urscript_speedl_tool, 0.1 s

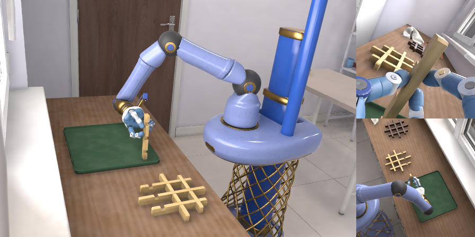R -69 536 1113, 44 0 -90, -90 0 -44, 17, tips 0 -17 146, 14 9 145, -13 8 146. Base. Camera 1436, 4 40 92, 100 -10 0

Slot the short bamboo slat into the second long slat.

speedl(in_tool([0.004, 0.000, 0.000, 0.00, 0.00, 0.00]), a=5)
rq_move(255)
set_thumb([0.000, 0.017, -0.009])
set_index([-0.012, -0.008, -0.010])
set_middle([0.010, -0.011, -0.008])
set_base([0.000, 0.000, 0.00])
